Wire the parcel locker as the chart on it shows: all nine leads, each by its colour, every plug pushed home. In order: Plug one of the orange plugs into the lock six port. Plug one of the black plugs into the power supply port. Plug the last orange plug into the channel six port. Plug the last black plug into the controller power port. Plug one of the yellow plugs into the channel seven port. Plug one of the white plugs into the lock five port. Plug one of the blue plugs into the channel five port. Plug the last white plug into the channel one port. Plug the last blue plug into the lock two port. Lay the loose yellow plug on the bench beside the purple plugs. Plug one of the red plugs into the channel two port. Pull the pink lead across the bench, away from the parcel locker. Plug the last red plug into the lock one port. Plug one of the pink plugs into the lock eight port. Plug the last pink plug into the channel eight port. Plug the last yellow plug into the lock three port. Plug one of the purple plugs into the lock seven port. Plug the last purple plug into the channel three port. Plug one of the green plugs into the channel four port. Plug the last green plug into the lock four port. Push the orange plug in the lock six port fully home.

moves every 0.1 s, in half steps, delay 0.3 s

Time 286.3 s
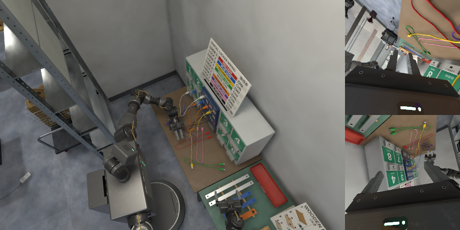C560 R549835308496557582400500495110e518791198 L482881410523546414587530540025e409812468

L538542419529526485500
L536540423528524486496
L536538429526522488500
L531536438522520489500
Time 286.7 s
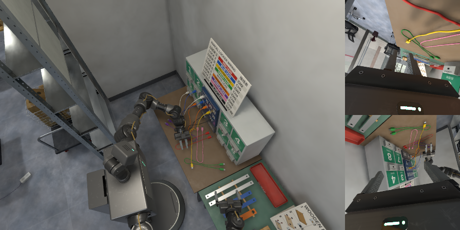C560 R549835308496557582400500495110e519791198 L489889396516559421594516530028e422820463

L528532447518516490500
L521532455513510494500
L518532463507504496500
L513528470504502499500
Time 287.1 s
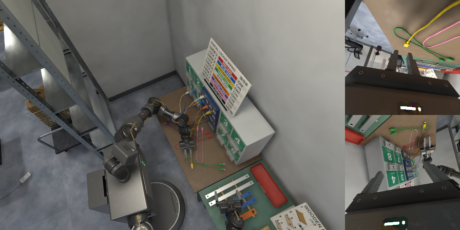C560 R549835308496557582400500495110e518791198 L496897381509571430599502515024e436827456

L511524477502502499503
L508516485
L506510492
L502504496500498500496
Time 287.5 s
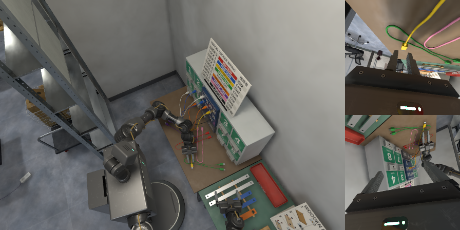C560 R549835308496557582400500495110e518791198 L499903374508574434599500512024e443831450

hold
hold
L500498500500500500506
hold
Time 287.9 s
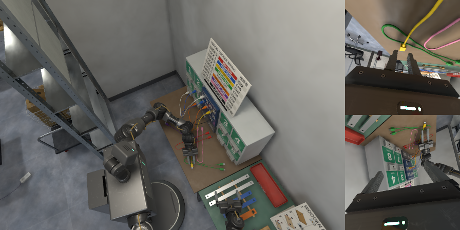C560 R549835308496557582400500495110e518791198 L501905372508574434599499512027e445833448

hold
L500500500
hold
hold
hold
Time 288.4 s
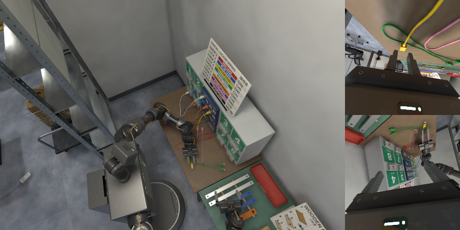C560 R549835308496557582400500495110e518791198 L500905372508574434599499512026e445833448

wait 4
L500504500
L500508497
L500514494
L501518492501500502500
L499520493
L500516494
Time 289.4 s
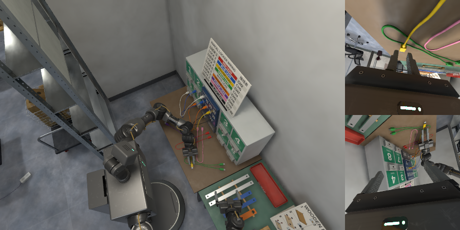C560 R549835308496557582400500495110e518791198 L501906372508574434599499512023e445833448

L499512496
L500508497
hold
hold
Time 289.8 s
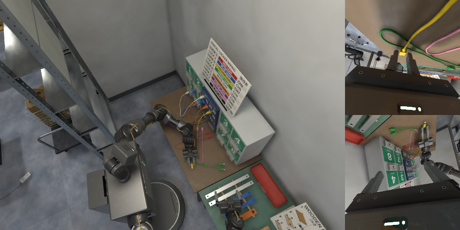C560 R549835308496557582400500495110e518791198 L501909370508575434599500512023e446835446

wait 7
L500500500500500500477
hold
hold
hold
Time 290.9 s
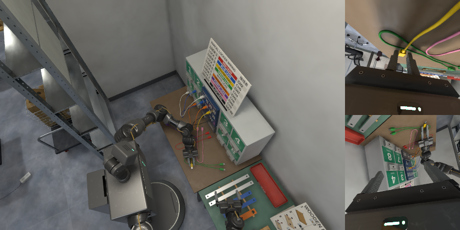C560 R549835308496557582400500495110e518791198 L501910370508575434599500512023e446835445

hold
hold
hold
hold
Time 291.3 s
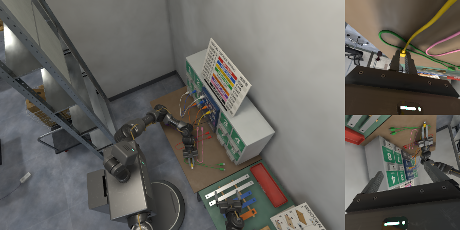C560 R549835308496557582400500495110e518791198 L501910370508575434599500512015e446835445

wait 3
L500492500
L499482498
L497466500
L496452498
L494436500
L493428501
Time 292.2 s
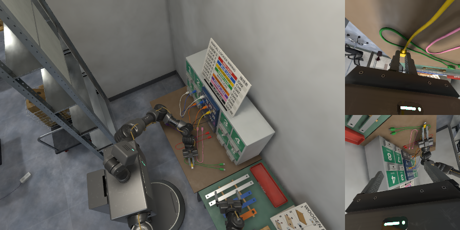C560 R549835308496557582400500495110e518791198 L501908370508575434599500512015e446835446

L479430513498504501500
L466438527498506501500
L447454546497510500500
L434470561497514500500
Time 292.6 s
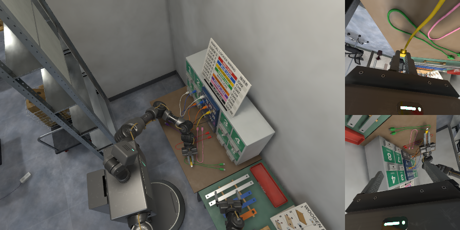C560 R549835308496557582400500495110e518791198 L499896370508575434599500512015e445831450

L425480569497514500500e440454547
L423482570498514501500
L425482569500514500500
L426480570500516500500
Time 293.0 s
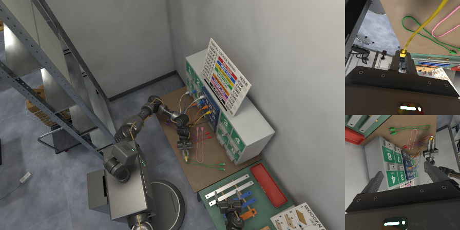C560 R549835308496557582400500495110e518791198 L489888380504574433600500505015e438823457

L429478570497516500500
L430480572497514500500
L438490575498512501500
L447500579500510500500
